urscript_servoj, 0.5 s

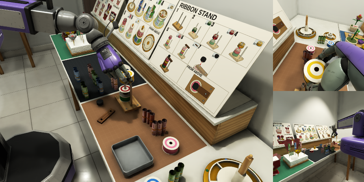R joints 28 85 62 -30 -49 86, 627 -371 193, 46 -2 -89, -4 -100 0, 52, tips 15 13 122, 24 80 123, 6 80 123, -8 30 70, -17 31 62. Torso joints 715. Base. Camera 444 -988 616, 27 74 -61, 94 -35 0
servoj([0.4941, 1.4772, 0.062, -0.5270, -0.8492, 1.5073])
rq_move(113)
set_thumb([0.015, 0.013, 0.122])
set_index([0.024, 0.080, 0.123])
set_middle([0.006, 0.080, 0.123])
set_ring([-0.008, 0.030, 0.070])
set_little([-0.017, 0.031, 0.062])
set_torso([0.715])
set_base([0.000, 0.000, 0.0000])

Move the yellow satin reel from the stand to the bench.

servoj([0.6836, 1.3847, 0.091, -0.1564, -0.6091, 0.9407])
rq_move(156)
set_thumb([0.015, 0.018, 0.121])
set_index([0.023, 0.076, 0.123])
set_middle([0.006, 0.075, 0.122])
set_ring([-0.009, 0.029, 0.064])
set_little([-0.016, 0.031, 0.059])
set_base([0.000, 0.000, -0.0002])
